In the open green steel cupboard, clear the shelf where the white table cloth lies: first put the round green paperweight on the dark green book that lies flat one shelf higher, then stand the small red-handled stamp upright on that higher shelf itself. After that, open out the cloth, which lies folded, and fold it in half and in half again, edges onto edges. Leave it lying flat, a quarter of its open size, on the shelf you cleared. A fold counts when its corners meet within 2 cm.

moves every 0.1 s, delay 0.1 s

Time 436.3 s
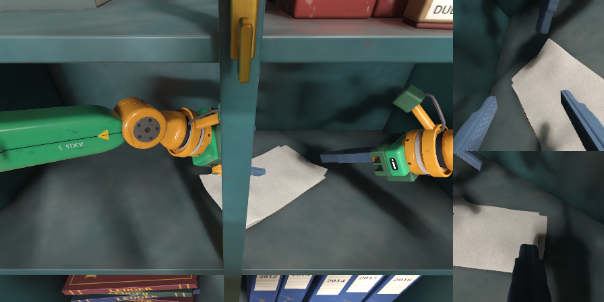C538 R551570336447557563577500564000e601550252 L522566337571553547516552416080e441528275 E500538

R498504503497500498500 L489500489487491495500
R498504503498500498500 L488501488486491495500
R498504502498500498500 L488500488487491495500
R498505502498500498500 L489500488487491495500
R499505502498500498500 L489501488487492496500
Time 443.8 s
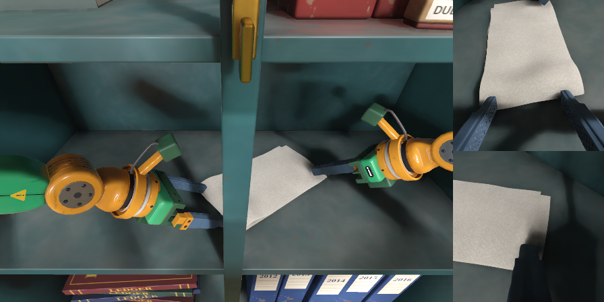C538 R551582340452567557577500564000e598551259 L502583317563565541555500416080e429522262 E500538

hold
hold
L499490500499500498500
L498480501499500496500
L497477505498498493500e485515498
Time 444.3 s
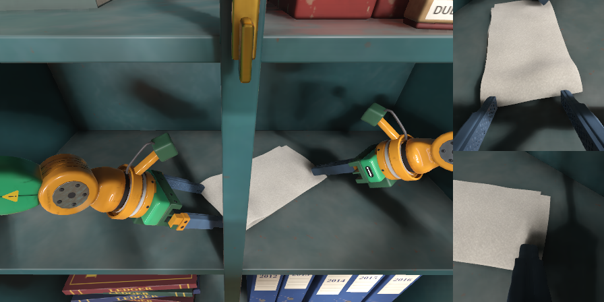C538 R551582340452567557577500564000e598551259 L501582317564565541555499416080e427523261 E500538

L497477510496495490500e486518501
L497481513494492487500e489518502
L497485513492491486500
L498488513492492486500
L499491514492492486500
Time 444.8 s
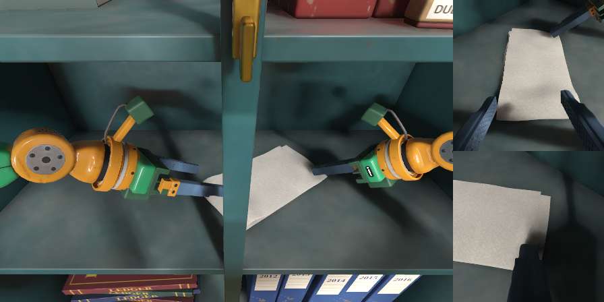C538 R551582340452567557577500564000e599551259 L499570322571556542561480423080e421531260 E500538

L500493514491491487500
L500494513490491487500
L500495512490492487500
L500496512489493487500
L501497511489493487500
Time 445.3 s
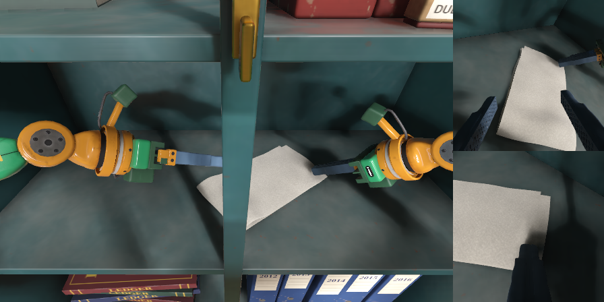C538 R551582340452567557577500564000e598551258 L499566330578545544563451440080e421536263 E500538

L501498511489493487500
L501499511489493488500
L501499510488493488500
L501499510488494488500
L501500510488494488500
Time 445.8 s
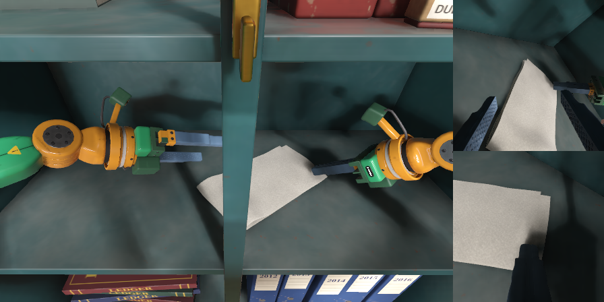C538 R551582340452567557577500564000e599551258 L500565337582536545554425462080e422540267 E500538

L502501509488494488500
L502501509488494488500
L501501509488495488500
L501501508488496488500
L502501507489496490500
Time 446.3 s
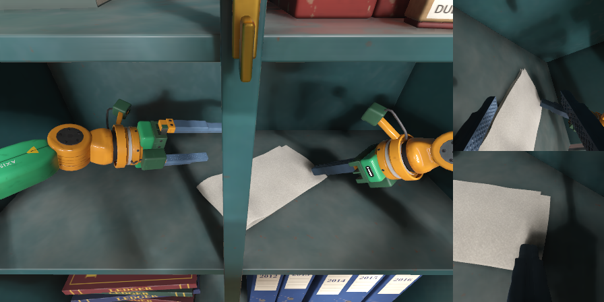C538 R551582340452567557577500564000e598551258 L500566343585527545537408487080e424545271 E500538

L501501506490496491500
L501501504492497493500
L501501503494498494500
L500501503495498495500
L500500502496499496500
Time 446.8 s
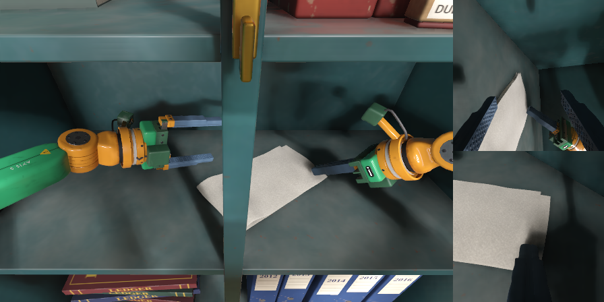C538 R551582340452567557577500564000e599551258 L501566346586522546522403506080e426549273 E500538

hold
hold
hold
R498494501 L500500499500500500460
R496488503 L500500499500500500460
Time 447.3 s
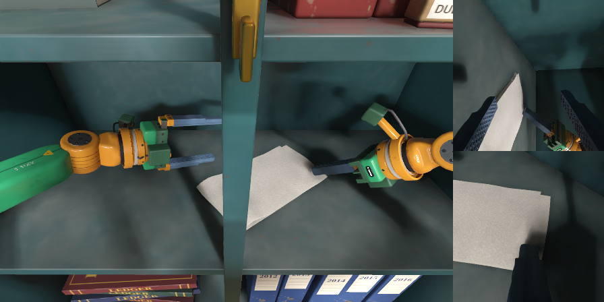C538 R551582340452567557577500564000e599551258 L501566347587520545518402509076e426549274 E500538

R490484506 L499500499500500500460
R484483509 L499500499500500500460
R479487513 L499500499500500500464
R477492515
R476496516
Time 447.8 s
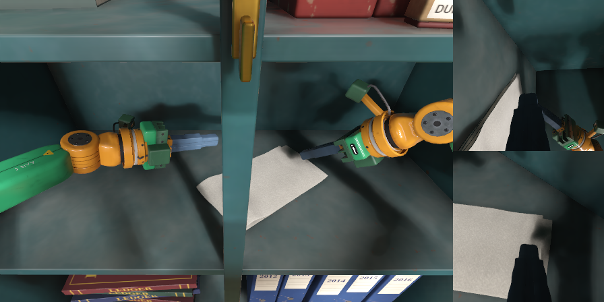C538 R543575345453568556577500564000e594548265 L501567347587521545518402510000e426549273 E500538

R476499515
R479503512 L500499498
R483505510
R488506507
R492506505
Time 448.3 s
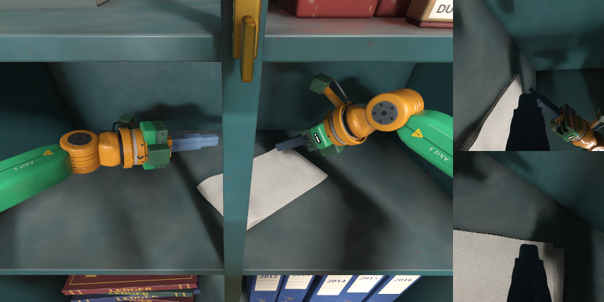C538 R532576352453568556577500564000e585547273 L501567347587521545518402510000e426549273 E500538

R496504502
hold
hold
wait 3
R501500498 L501500499
hold
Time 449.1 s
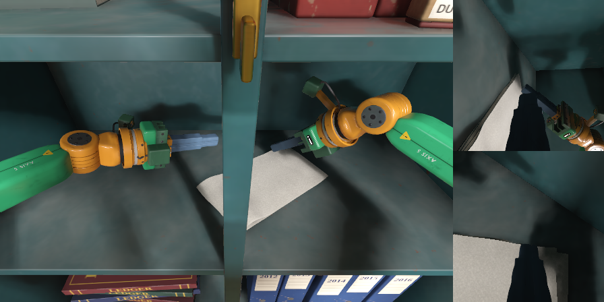C538 R531577353453567557577500564000e583547275 L501567347587520545518402510000e426549273 E500538

hold
R500500499
hold
L500500498
L499501494499499503500
R500501499 L498502490497498506500
R500502499 L497503485495498509500
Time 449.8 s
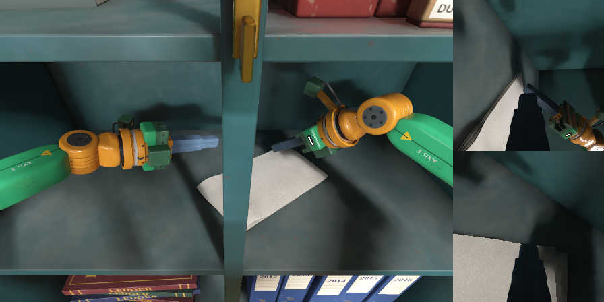C538 R531577353453567557577500564000e583547274 L501567345586524546521403511000e426548273 E500538

R500502499 L497505482494498511500
R500502499 L496508481493497512500
R500503499 L496510481492497513500
R500503500 L496511482492498513500
R500503500 L496511483493499512500
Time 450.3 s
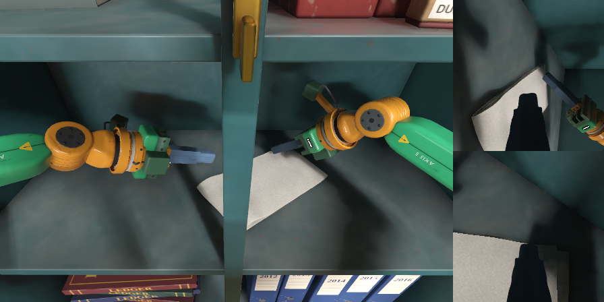C538 R531579354453567557577500564000e583548275 L500571336576546546540411524000e425534267 E500538

R500502499 L496512486494499510500
R500502499500500501500 L497513489495499508500
R500502500 L499512492497499505500
R500502500 L499510495498500503500
hold
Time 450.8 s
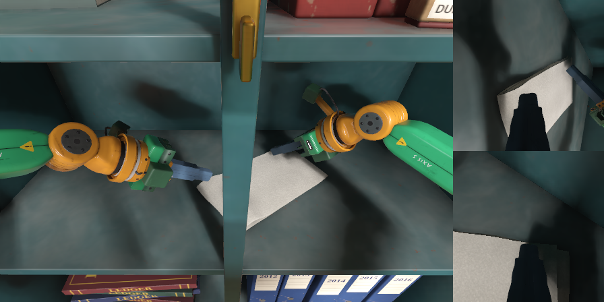C538 R531580354452567557577501564000e583549275 L498578330567561543551420532000e429525265 E500538

L500502499
hold
hold
hold
L500501499
L500503499
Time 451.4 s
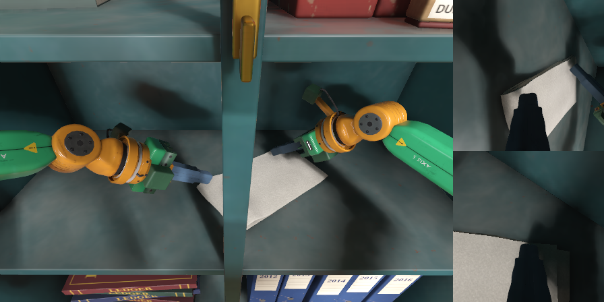C538 R531580354452567557577501564000e583549275 L498579330567561542552421532000e430525265 E500538

L500504499
L499505499
L499505499
L500504498
L500504498
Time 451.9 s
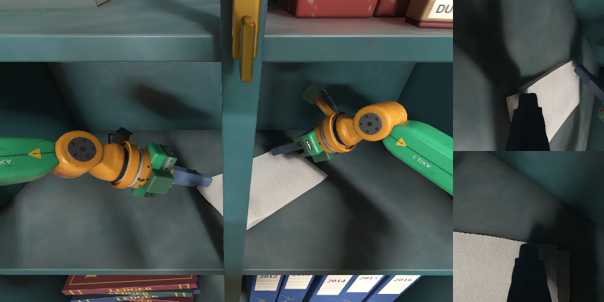C538 R531580354452567557577501564000e583549275 L498582330567561542552421532000e429526266 E500538

L500504499
L500500499
hold
hold
hold
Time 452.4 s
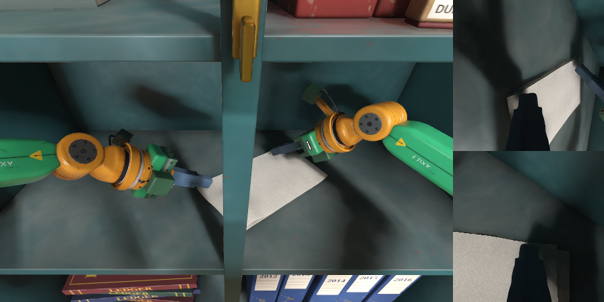C538 R531580354452567557577501564000e583549275 L498582330567561542552421532000e429527266 E500538

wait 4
L500502499
hold
hold
L500502499
hold
hold
hold
R500502499 L500503499
R500504499
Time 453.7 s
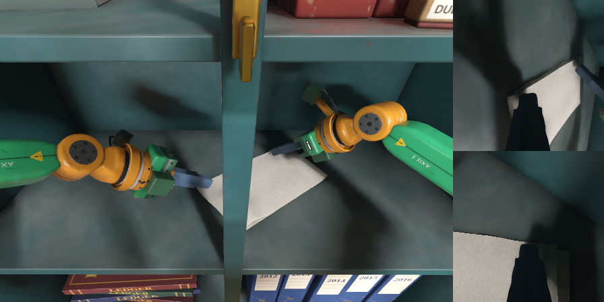C538 R531580355452567557577501564000e583549275 L498582330567561542552421532000e429527267 E500538

R500505499
R500505500
R500500499
hold
hold
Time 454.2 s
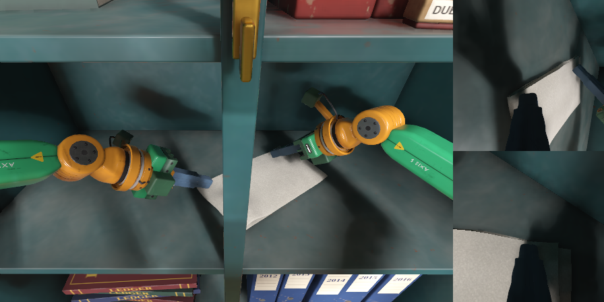C538 R531582355452567557577501564000e583550275 L498582331567561543552421532000e429527267 E500538

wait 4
R500501500
R502501501
R503501502
R503501502
R504501502
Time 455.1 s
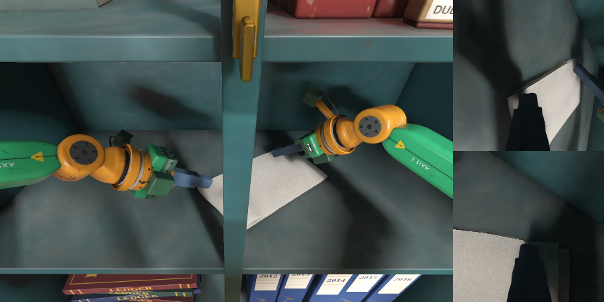C538 R532582355452567557577501564000e583550276 L498582331567561543552421532000e429527267 E500538

R504501502
R504501502
R504501502
R503501501
hold
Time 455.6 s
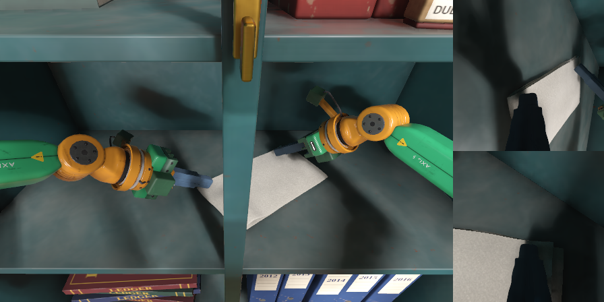C538 R533582356452567557577501564000e583550276 L498582331567561543551421532000e429527267 E500538

hold
R501494499
R503488497
R505483495
R505482493
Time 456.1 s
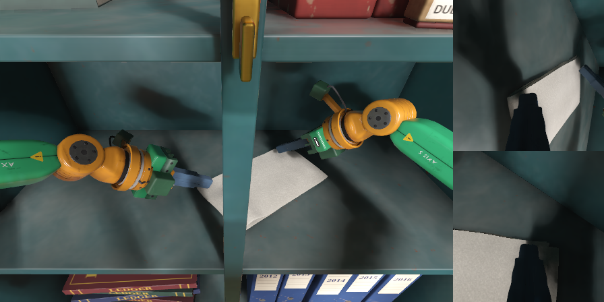C538 R535578356452567557577501564000e583549275 L498582331567561542552421532000e429527267 E500538

R505485493
R504489494
R502494496
hold
hold
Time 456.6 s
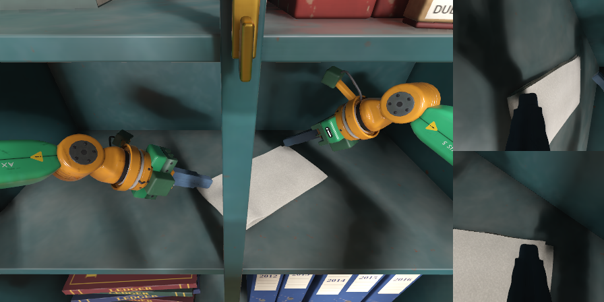C538 R537572353452567557577500564000e585546273 L498582331567561542552421532000e429527267 E500538

hold
hold
R501503505497505503500
R502505511495510507500
R502506512494513508500
R503506512494513508500
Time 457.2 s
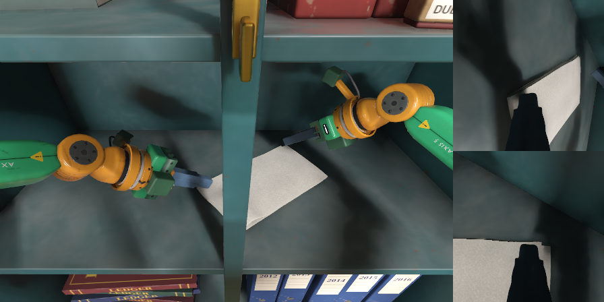C538 R538573356453567558582509556000e584547275 L498582331567561542552421532000e429527267 E500538

R502507512494513508500
R502508511494513508500
R503509509494513508500
R502508507495513508500
R501507506496510506500
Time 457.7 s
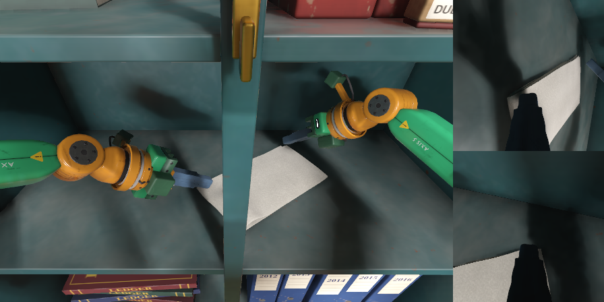C538 R539578363457567560590529533000e579548278 L498582331567561542552421532000e429527267 E500538

R501506503497507504500
R501503501499504502500
hold
hold
hold
R501502500
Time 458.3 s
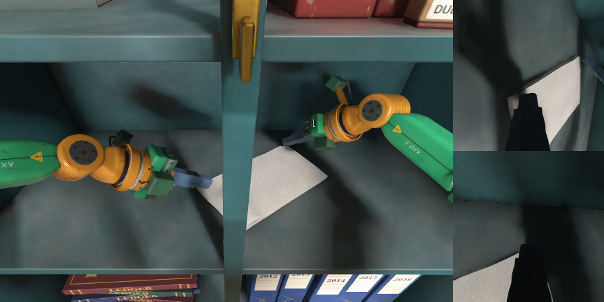C538 R539579364458567562591535523000e578549278 L498582331567561542552421532000e429527267 E500538

R502503501
R501503501
R500503500
R500504499
R500504499
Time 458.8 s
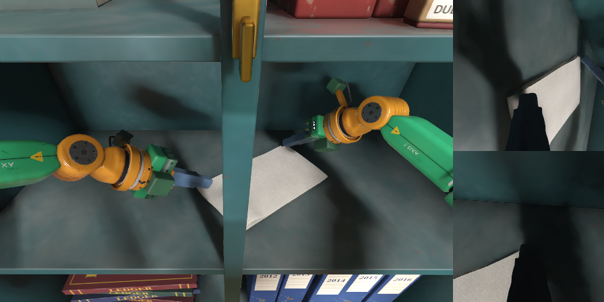C538 R540581365458567562591535524000e578550279 L498582331567561542552421532000e429527267 E500538

R499503499
R499503499
R500500499
hold
hold
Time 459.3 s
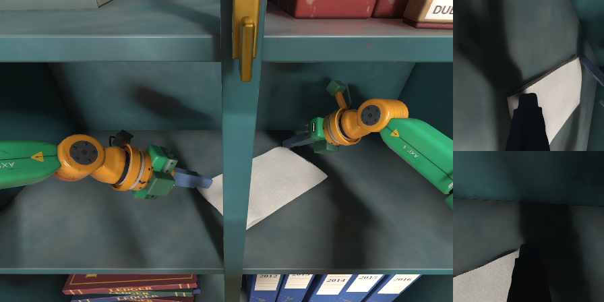C538 R540582365458567562591535524000e578550279 L498582331567561543552421532000e429527267 E500538

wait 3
R499500500
R498501500
R497501499
R497501499
R497501499
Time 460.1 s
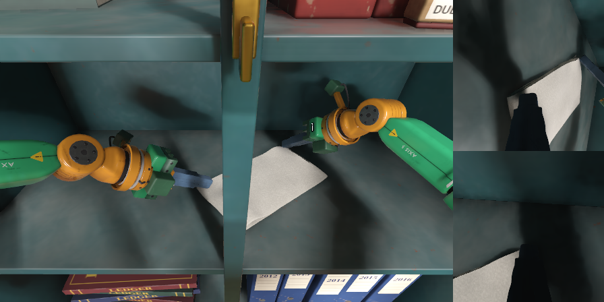C538 R539582365458567562591535524000e578550279 L498582331567561543552421532000e429527267 E500538

R496501499
hold
R498501500
hold
hold
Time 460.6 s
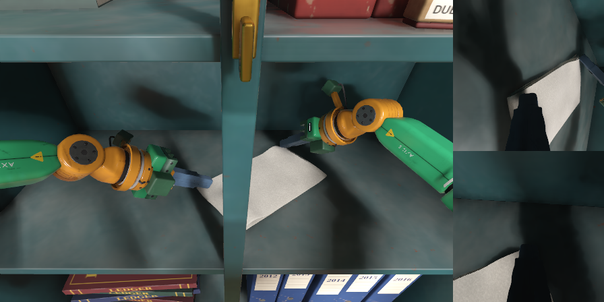C538 R538582365459567562591535524000e577550279 L498582331567561543552421532000e429527267 E500538

hold
R500495497501498499500
R500490494502496498500
R501486489504493495500
R502485484507489492500
R502488482508486491500
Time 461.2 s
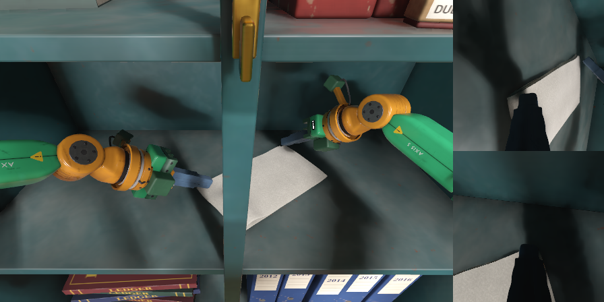C538 R538578362458566562591530530000e580548277 L498582331567561542552421532000e429527267 E500538

R501490482508486490500
R501493482508486490500
R501496482507487491500
R501498485506489493500
R501498489505492495500
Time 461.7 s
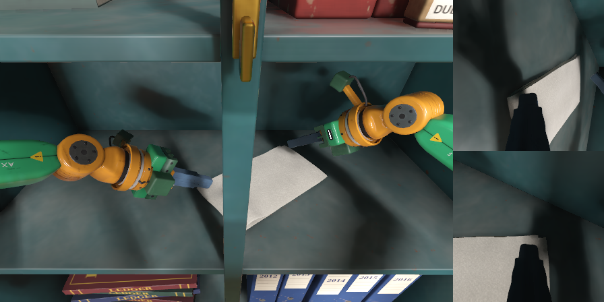C538 R539574352454565561583507555000e588548271 L498582331567561542552421532000e429527267 E500538

R501499494502495497500
R500500498
hold
hold
L499495499500500500500
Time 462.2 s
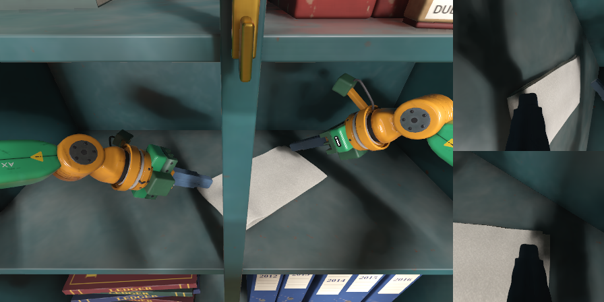C538 R540573350453564560579501561000e590548269 L498582331567561542552421532000e429527267 E500538

L498488499501500499500
L495480500503500496500
L493474500504500493500e483511492
L491474501505501491500e479518492
L489477502506500490500e481519492
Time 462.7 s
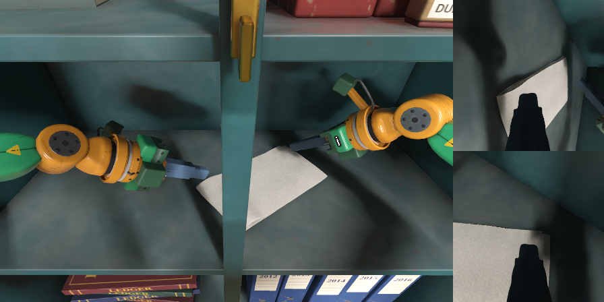C538 R540573349453564560579501561000e590548268 L496574331570555544547417529000e425528263 E500538

L490483501505500491500
L493488500504500493500
L496494500
L499498499501500499500
hold
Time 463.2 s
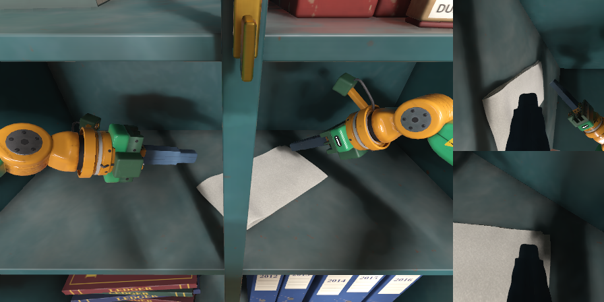C538 R540573349453565560579501561000e591548268 L492566332577542548535409523000e418535259 E500538

hold
R502497494502500501540 L496498496501500500540
R504493488505500503540 L492497492502501500540
R506490482507500504540 L490495488503501500540
R508489478507499505540 L487494486504500500540e488510485
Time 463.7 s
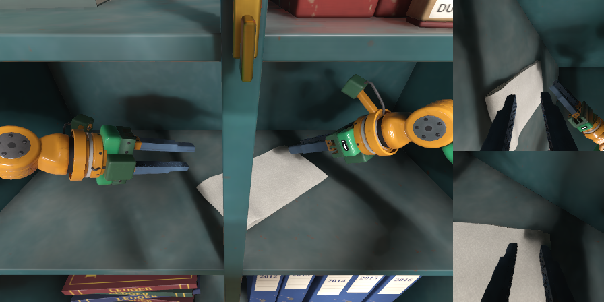C538 R541571346451560563579500561039e593549265 L489565330577541549535409520041e416536257 E500538

R510488473509498506534 L484493484505500500532e485516481
R511487469510498507500 L480493481505501500500e485520478
R510488465510498508500 L478493479506501500500e485523473
R509488464511497508500 L477493478507500500500
R508490465510496507500 L477493479506500500500
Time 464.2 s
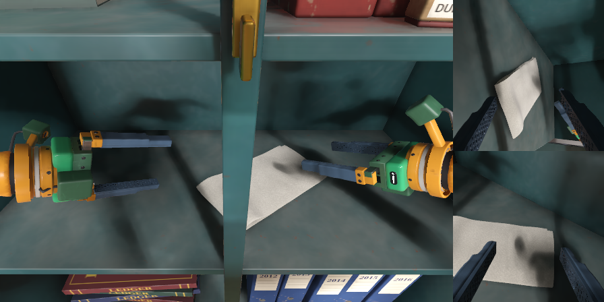C538 R547565330443540571578500563080e604553245 L478561320577535553535407510080e408545245 E500538

R507492467508495507500 L479494481505501500500
R505494470507495506500 L482496482505501500500
R504495474506496505500 L484497484505500500500
R503496478504497505500 L485498486504500501500
R502497481503497504500 L487498488503501501500
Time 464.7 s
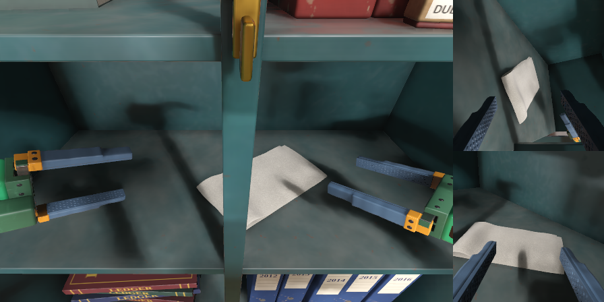C538 R551561314435522573574500567080e606555223 L467558311577529557535406500080e406558232 E500538

R502499485503497502500 L490498490503501500500
R501499489502498502500 L493499493
R500499493 L496500496501500500500
hold
L500500499
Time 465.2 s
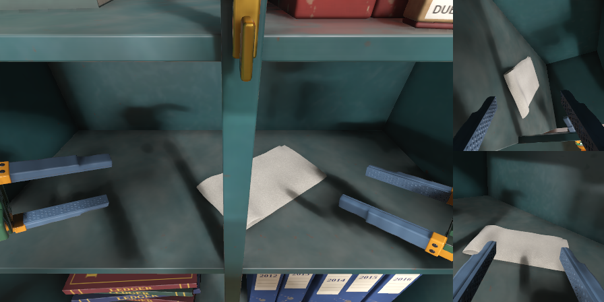C538 R552560308432517571573500569080e604557216 L463558307577527558536407496080e406563228 E500538

hold
E500498
E500482
E500453
E500420
E500398
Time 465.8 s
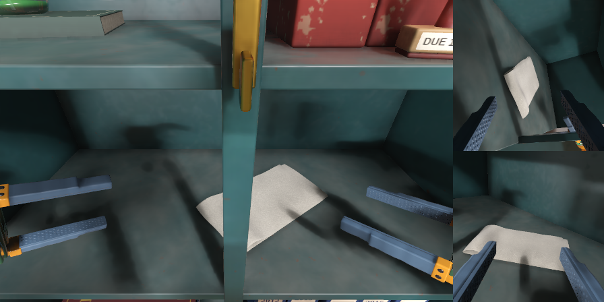C531 R552563308432517571572500569080e604560215 L463560306577527558536407497080e406565226 E500531

E500394
E500410
E500442
hold
hold
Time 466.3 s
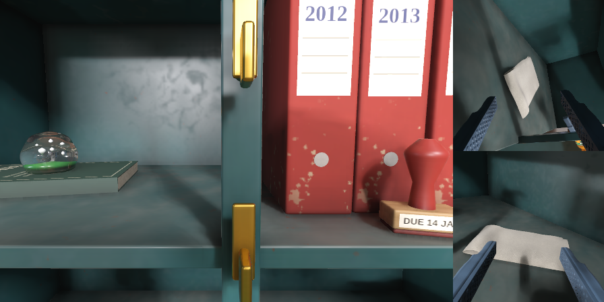C505 R552574307432517571572500569080e604571215 L463572305577527558536407497080e406577225 E500505

hold
hold
hold
hold
hold
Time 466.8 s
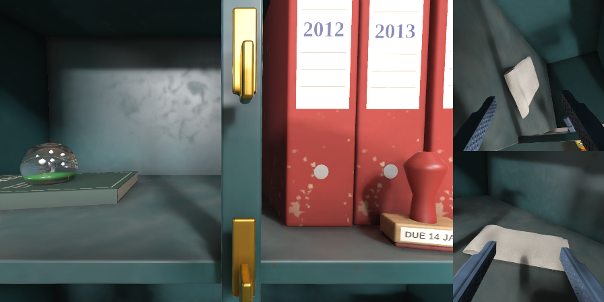C503 R552575307432517571572500569080e604572215 L463573306577527558536407497080e406578225 E500503

hold
hold
hold
hold
hold
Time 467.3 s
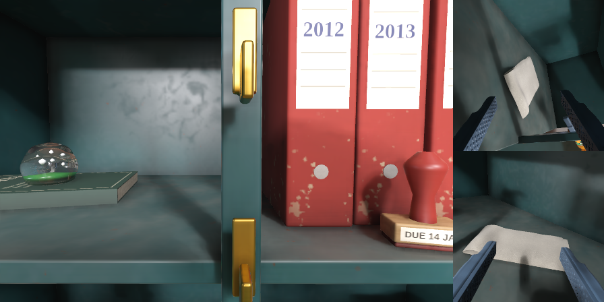C503 R552575307432517571572500569080e604572215 L463573306577527558536407497080e406578225 E500503

done
